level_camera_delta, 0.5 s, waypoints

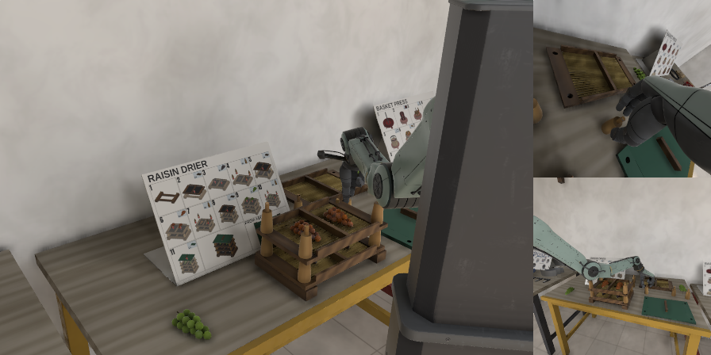R 271 704 1440, 0 100 0, 27 0 96, 38, tips 19 28 149, 31 85 150, 8 85 150, -13 48 79. Base. Camera 782, 0 41 91, 100 -1 0

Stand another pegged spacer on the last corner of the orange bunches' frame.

R500532500500500500501t500500500r500500500 B500500500
